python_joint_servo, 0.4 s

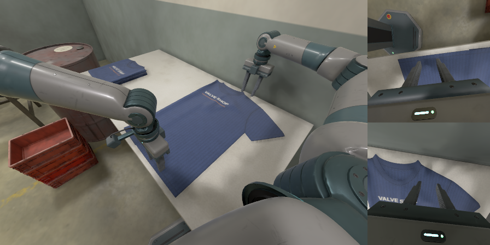R joints 98 77 -98 79 -88 90 -102, 537 -673 888, 0 0 -100, -97 -24 0, 50. L joints 109 3 -107 123 98 -67 39, 380 -65 877, 0 0 -100, 97 24 0, 50. Torso joints 618. Base. Head -28 47. Camera 125 -41 1343, 60 -32 -73, -47 -88 0
right.servo_j([1.718, 1.346, -1.716, 1.386, -1.541, 1.573, -1.773])
right.gripper.move(0.050)
left.servo_j([1.906, 0.061, -1.869, 2.148, 1.714, -1.161, 0.676])
left.gripper.move(0.050)
torso.move(0.618)
base.move(0.000, 0.000, 0.000)
head.move(-0.488, 0.819)

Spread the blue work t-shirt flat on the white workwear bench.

right.servo_j([1.636, 1.386, -1.735, 1.401, -1.545, 1.474, -1.797])
left.servo_j([1.851, 0.026, -1.918, 2.147, 1.631, -1.135, 0.727])
